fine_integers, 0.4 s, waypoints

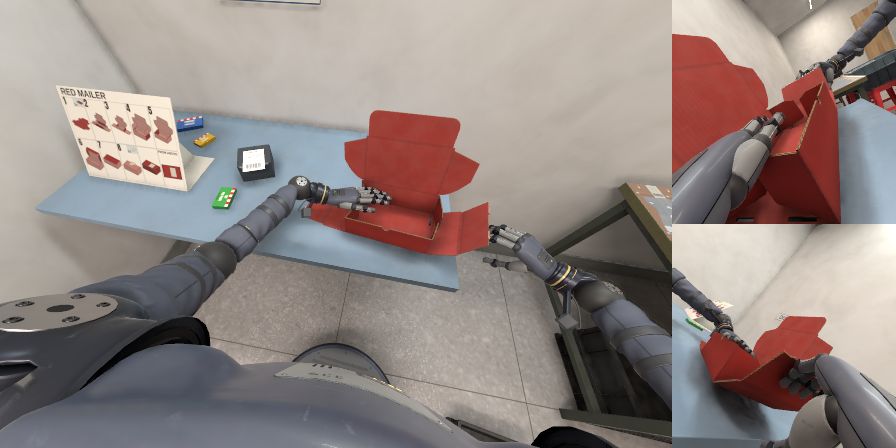R 497 -300 876, 40 65 -65, 34 55 76, 63, tips 15 7 124, 21 85 125, 4 86 125, -12 86 122, -27 89 109. L 564 40 819, -3 -58 -82, -28 79 -55, 29, tips 56 -104 74, 27 -143 96, 4 -153 102, -17 -145 97, -41 -121 86. Base. Camera 119 17 1406, 56 14 -82, 24 -97 0
49725,-29952,87626,7294,25634,11807,6325,1493,720,12419,2100,8533,12508,391,8557,12536,-1244,8638,12193,-2742,8916,10921,56387,4001,81880,4005,-28625,9049,2917,5587,-10412,7400,2694,-14315,9639,444,-15344,10211,-1746,-14499,9732,-4050,-12132,8608,0,0,0

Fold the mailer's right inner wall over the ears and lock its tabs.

51024,-27875,89700,5658,26840,11655,6418,1501,686,12438,2105,8588,12505,396,8737,12533,-1246,8651,12194,-2736,8928,10913,56184,3940,81370,3904,-28531,9022,2981,5402,-10439,7510,2702,-14317,9634,436,-15357,10195,-1738,-14445,9785,-3950,-11832,8908,-1,-7,1
